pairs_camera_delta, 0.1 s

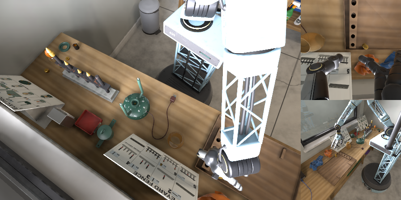R 270 272 710, 10 38 92, 83 47 -29, 46, tips 0 -36 176, 30 124 157, 0 34 178, -30 125 157. Base. Camera 974, -6 -36 -93

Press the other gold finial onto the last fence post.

position x=+31 y=+29 z=+19 rotation rx=-0.6 ry=-0.5 rz=-1.9 grip=-1 thumb thumb_x=+0 thumb_y=+0 thumb_z=+0 index index_x=+0 index_y=+0 index_z=+0 middle middle_x=+0 middle_y=+0 middle_z=+0 ring ring_x=+0 ring_y=+0 ring_z=+0
